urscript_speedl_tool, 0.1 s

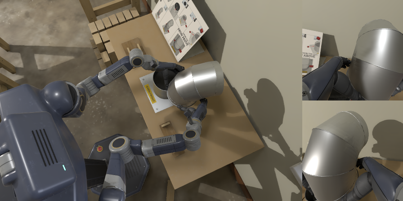R 170 959 295, -35 65 67, 89 1 46, 96, tips 15 -13 122, 21 107 124, 4 106 125, -13 106 122, -28 103 103. L 109 957 400, 45 64 -62, -81 1 -59, 96, tips 15 14 122, 21 -106 124, 4 -106 125, -13 -107 122, -28 -103 103. Base. Camera 1967, -2 95 30, 100 2 0

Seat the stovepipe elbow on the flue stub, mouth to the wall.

speedl(in_tool([0.135, 0.005, 0.154, 0.24, -0.01, -0.19]), a=5) # right
rq_move(20) # right
set_thumb([0.000, 0.000, 0.000]) # right
set_index([0.000, 0.000, 0.000]) # right
set_middle([0.000, 0.000, 0.000]) # right
set_ring([0.000, 0.000, 0.000]) # right
set_little([0.000, 0.000, 0.000]) # right
speedl(in_tool([-0.121, 0.010, -0.154, 0.22, -0.04, -0.21]), a=5) # left
rq_move(15) # left
set_thumb([0.006, -0.013, 0.003]) # left
set_index([0.000, 0.012, 0.000]) # left
set_middle([0.000, 0.000, 0.000]) # left
set_ring([0.000, 0.000, 0.000]) # left
set_little([0.000, 0.000, 0.000]) # left
set_base([0.000, 0.000, 0.00])
